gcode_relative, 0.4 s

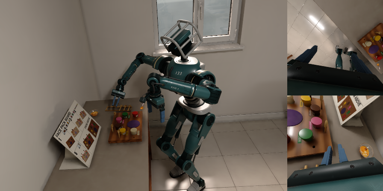R 455 -366 98, 62 40 -67, 77 -50 41, 20. L 469 299 351, 0 0 -100, 0 -100 0, 110. Base. Camera 990 1153 1017, -42 -78 -47, -85 51 -9

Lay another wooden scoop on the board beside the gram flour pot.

T1 G91 G1 X-40.3 Y-39.0 Z-31.3 A13.1 B9.8 C-2.0 S19.5
